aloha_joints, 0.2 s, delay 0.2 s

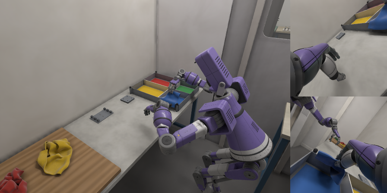R joints 89 41 -33 67 119 -90 -71, 568 -182 930, 0 51 -86, 0 86 51, 0, tips 15 38 125, 21 53 126, 4 51 126, -13 47 122. L joints 90 62 -53 125 50 -70 44, 534 186 903, 15 -4 -99, -95 26 -15, 59, tips 14 -10 124, 21 -84 125, 4 -84 125, -13 -85 121. Torso joints 328. Base. Camera -105 1083 1760, 52 -67 -52, -80 -60 -2
[1.562, 1.074, -0.921, 2.180, 0.880, -1.217, 0.761, 0.62, 0.014, -0.010, 0.124, 0.021, -0.084, 0.125, 0.004, -0.084, 0.125, -0.013, -0.085, 0.121, 1.558, 0.713, -0.571, 1.170, 2.078, -1.567, -1.244, 0.00, 0.015, 0.038, 0.125, 0.021, 0.053, 0.126, 0.004, 0.051, 0.126, -0.013, 0.047, 0.122, 0.328, 0.000, 0.000, 0.000]

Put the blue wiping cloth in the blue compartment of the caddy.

[1.562, 1.074, -0.921, 2.180, 0.880, -1.217, 0.761, 0.62, 0.015, -0.010, 0.124, 0.021, -0.083, 0.125, 0.004, -0.083, 0.125, -0.013, -0.085, 0.121, 1.541, 0.720, -0.562, 1.124, 2.082, -1.594, -1.298, 0.00, 0.017, 0.060, 0.117, 0.020, 0.039, 0.121, 0.004, 0.045, 0.123, -0.013, 0.047, 0.122, 0.328, 0.000, 0.000, 0.000]
